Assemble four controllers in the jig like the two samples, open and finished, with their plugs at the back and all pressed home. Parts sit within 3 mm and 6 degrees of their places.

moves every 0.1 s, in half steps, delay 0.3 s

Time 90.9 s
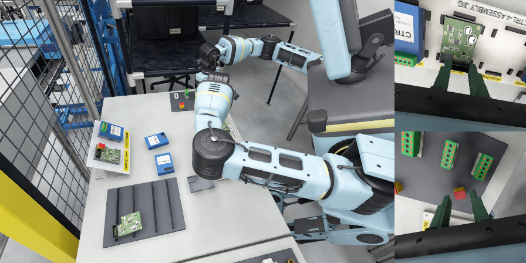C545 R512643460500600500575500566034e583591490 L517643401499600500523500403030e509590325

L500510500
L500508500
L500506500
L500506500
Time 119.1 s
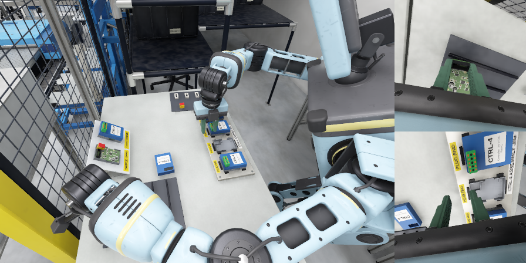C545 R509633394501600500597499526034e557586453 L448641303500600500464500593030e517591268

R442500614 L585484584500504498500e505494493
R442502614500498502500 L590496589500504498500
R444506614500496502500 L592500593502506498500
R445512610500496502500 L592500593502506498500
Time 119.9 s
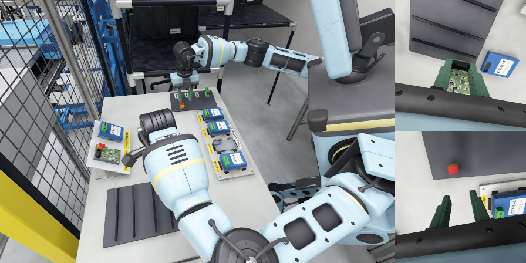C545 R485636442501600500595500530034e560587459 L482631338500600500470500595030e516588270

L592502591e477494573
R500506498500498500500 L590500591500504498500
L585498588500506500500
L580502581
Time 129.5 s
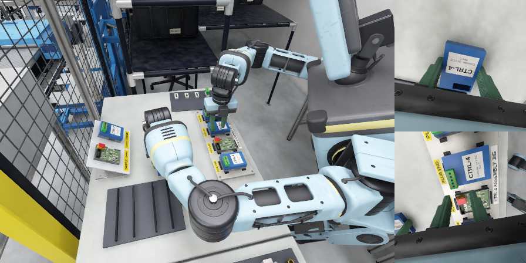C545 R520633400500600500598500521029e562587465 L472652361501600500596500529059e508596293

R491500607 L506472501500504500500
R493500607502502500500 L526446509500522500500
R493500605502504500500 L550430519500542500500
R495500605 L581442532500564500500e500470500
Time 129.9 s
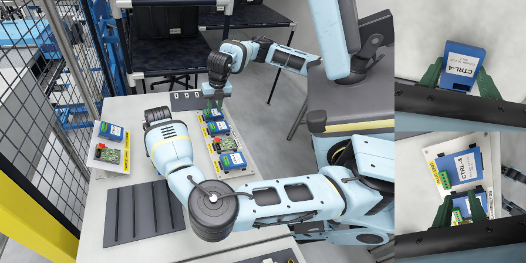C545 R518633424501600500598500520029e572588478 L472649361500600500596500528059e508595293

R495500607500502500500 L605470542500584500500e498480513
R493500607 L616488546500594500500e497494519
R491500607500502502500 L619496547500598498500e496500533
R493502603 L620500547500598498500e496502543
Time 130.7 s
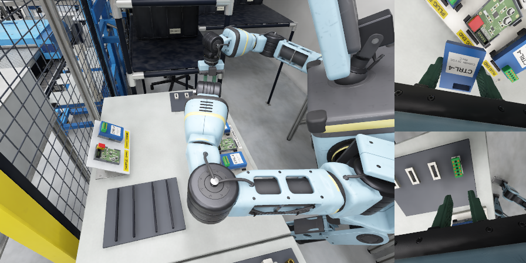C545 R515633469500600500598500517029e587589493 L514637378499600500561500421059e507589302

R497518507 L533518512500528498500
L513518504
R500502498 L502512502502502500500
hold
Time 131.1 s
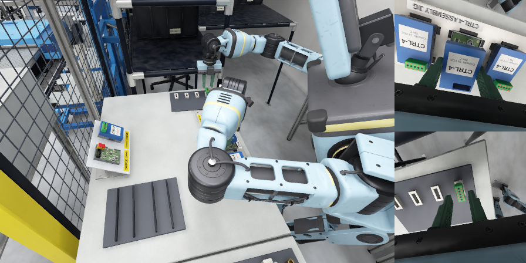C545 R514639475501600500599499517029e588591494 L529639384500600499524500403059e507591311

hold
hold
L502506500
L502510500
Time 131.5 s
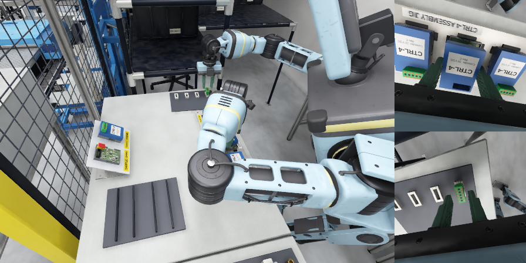C545 R514640475500600500599499517029e588592494 L529641384500600500523500403059e507592311

L504512499
L502510498
L502512498
L500512500
L500512502
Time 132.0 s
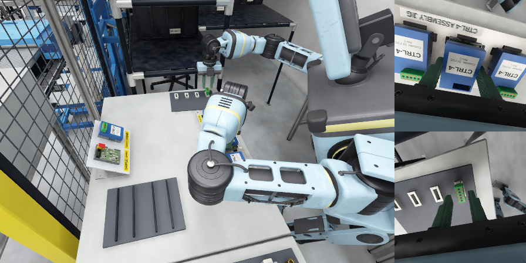C545 R514640475500600500599499516029e588592494 L530643384500600500523500403059e507593310

L502514502
L502516500
L500516498
L500514500500500500500
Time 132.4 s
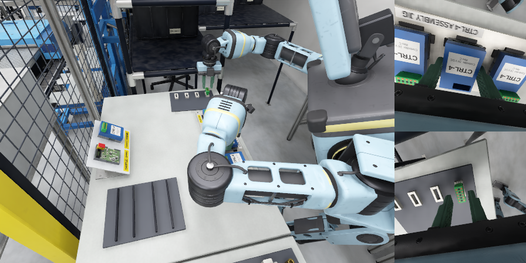C545 R514640475500600500599499516029e588592494 L530646384500600500523500403059e507595310

hold
hold
hold
R500508502 L500508500
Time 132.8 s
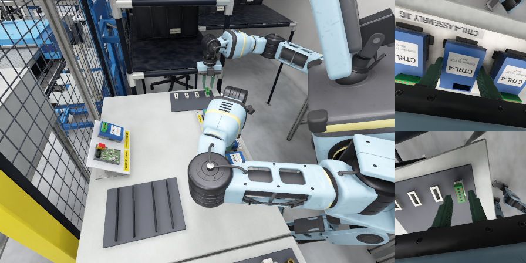C545 R514639475500600500599500516029e588592494 L530646384499600500523500403059e507595311

R501516504498498500500 L500502500500500500514
R501522504 L500500500
R500522500
R500516500
R500510500500500502479 L500496498
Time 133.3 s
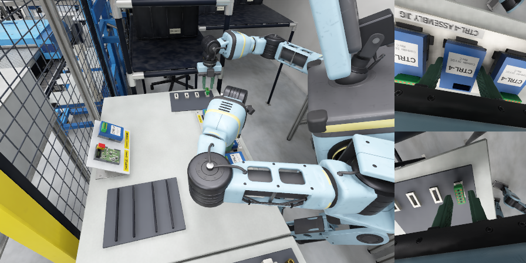C545 R514642475500600500599500517029e589593494 L530647384499600500523500403070e507595311

L500486498
R500502500 L500472500
L504448497
L511424494e500452500
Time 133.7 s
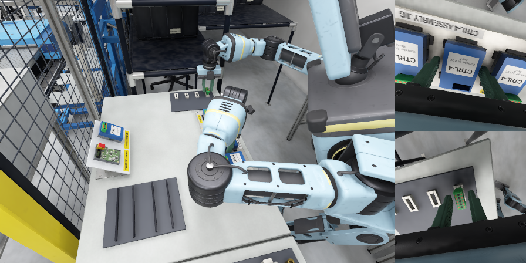C545 R514645475500600500598500517017e589594494 L530646384499600500523500403073e507594310

L531412480
R500498500 L549414469
R500490500 L569438455
R500474498 L584462446
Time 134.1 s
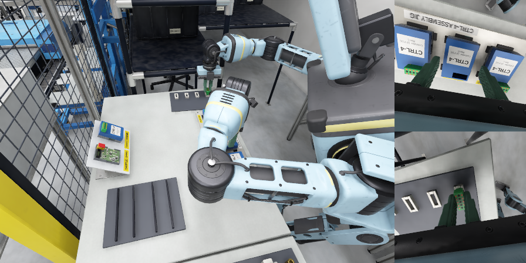C545 R514645475500600500598500517014e589594494 L532633383499600500523500403073e507586310

R502444491 L589482443e503474495
R502422479 L585494444e502478498
R505428448 L574500452
R505450416 L560500462
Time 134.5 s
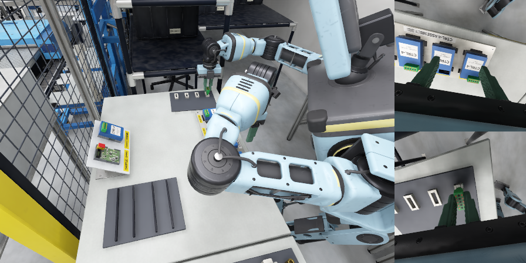C545 R514641475500600500599500517014e589591494 L548621373499600500523501403073e508579309

R504474391502498498500e465480474 L536500477
R506492377e460488469 L518502489
R507500371500498500500e457496465
R507500371498496500500e451498456 L502500500
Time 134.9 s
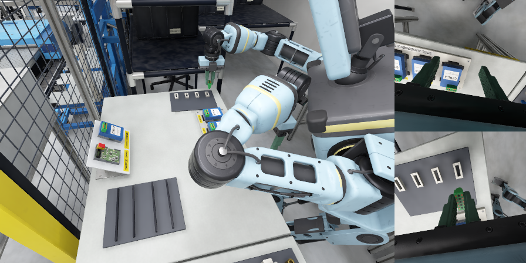C545 R515627462499600500598501517014e584586491 L562620364499600500523501403073e509575310

R507500373e448496449
R507500373
R509504372500498498500
R509498370
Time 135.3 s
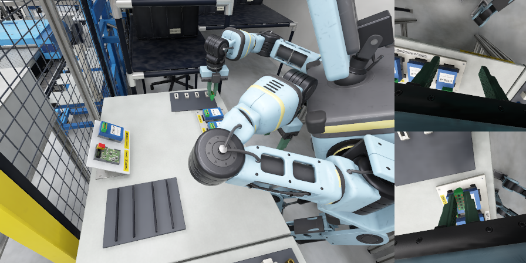C545 R517627434500600500598500520014e574585481 L564620363499600500523500403073e509575310

R509498370498498500500
R509498374
R508502387500498500500
R506510401
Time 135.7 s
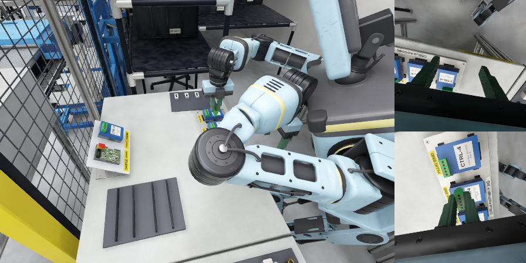C545 R520627406501600500598499521014e563584465 L564620363499600500523500403073e509575310

R504526434
R502538467498498502500
R500534488
R500522498500500500500
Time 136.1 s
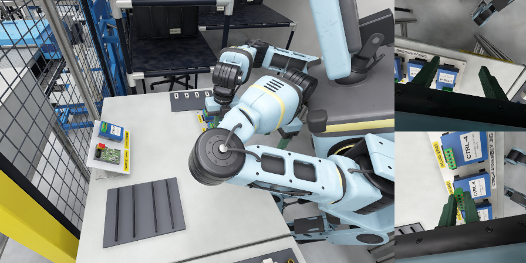C545 R522628382501600501598499522014e556585449 L564620363499600500523500403073e509575310

hold
hold
hold
hold
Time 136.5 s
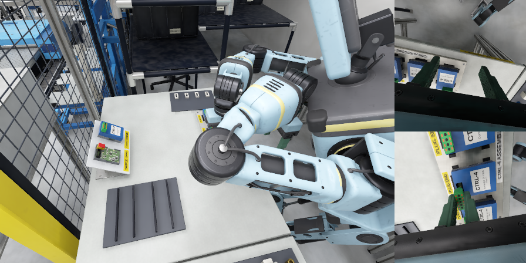C545 R522635380500600500597500522014e556588449 L564620363499600500523500403073e509575310

R501506504500500498500
R501512504499500496500
R499516504
R498516502
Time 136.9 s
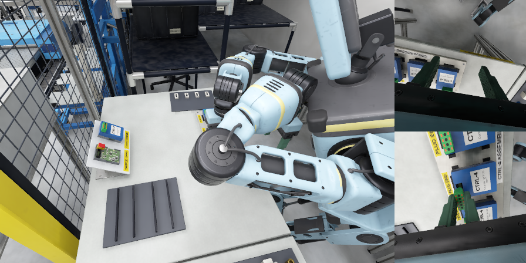C545 R522635380501600500597499522014e556588449 L564620363499600500523500403073e509575310

R500514500
R502514500
R500516500
R500518500
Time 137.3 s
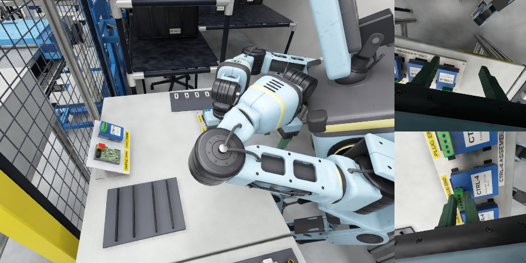C545 R522638381502600500597498522014e556590449 L564620363499600500523500403073e509575310

R500522500
R500524500
R500520500
hold
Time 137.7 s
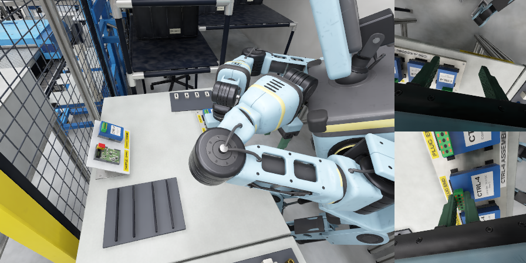C545 R522641380502600500597499522014e556591449 L564620363499600500523500403073e509575310

hold
R500508500
R500500500502500500515
hold
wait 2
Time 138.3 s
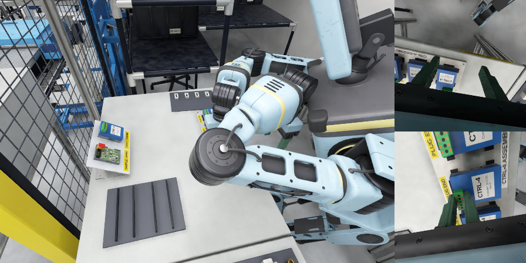C545 R522641380502600500597498522014e556591449 L564621363499600500523500403073e509575310

R500496500
R500488502
R501474504
R505448517
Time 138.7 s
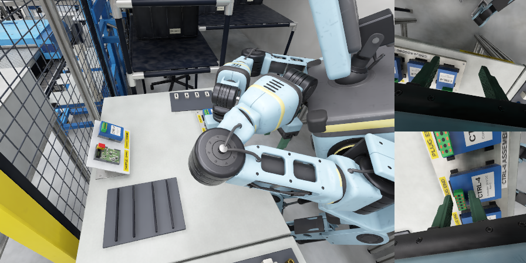C545 R522641380502600501597498522029e556591449 L564620363499600500523500403073e509575310

R515424536
R525410560e527446556
R531410580e539428570
R531420580e545436567
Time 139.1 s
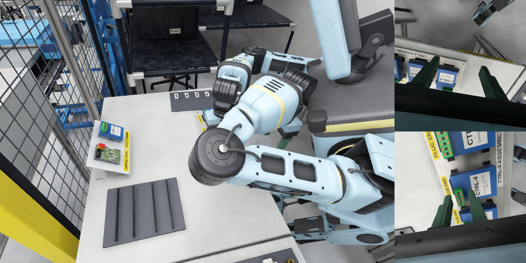C545 R523633383501600501597498522029e557585453 L564620363499600500523500403073e509575310

R529434570500500498500e545446557
R519462545e533460537
R508486523e519472517
R503498508
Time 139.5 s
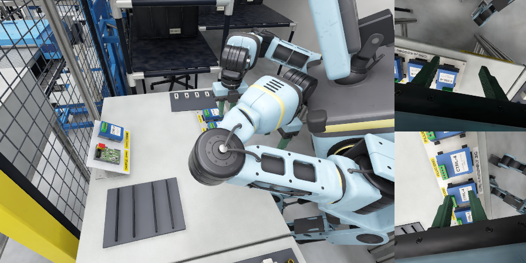C545 R529614399501600500597499522029e566572467 L564620363499600500523500403073e509575310

hold
R500500502
hold
hold
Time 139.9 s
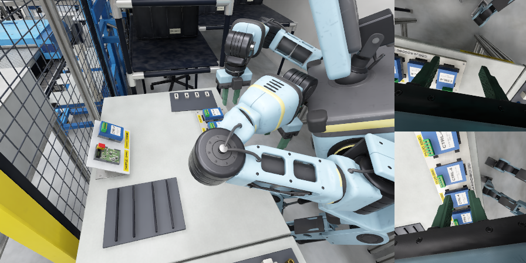C545 R531611404502600500597498522029e568569469 L564620363499600500523500403073e509575310

hold
hold
hold
hold
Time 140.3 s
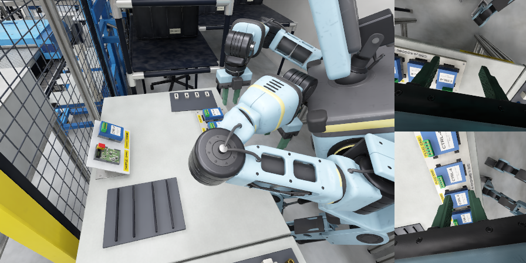C545 R531611404502600500597498522029e569569469 L564620363499600500523500403073e509575310

hold
hold
hold
hold
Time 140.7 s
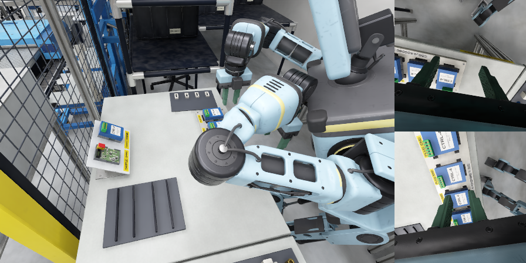C545 R531611404502600500597498522029e568569469 L564620363499600500523500403073e509575310

hold
hold
hold
hold
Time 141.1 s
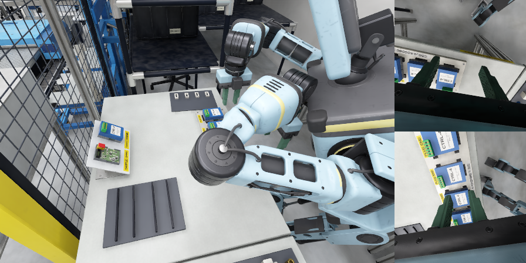C545 R531611404502600500597498522029e568569469 L564620363499600500523500403073e509575310

done
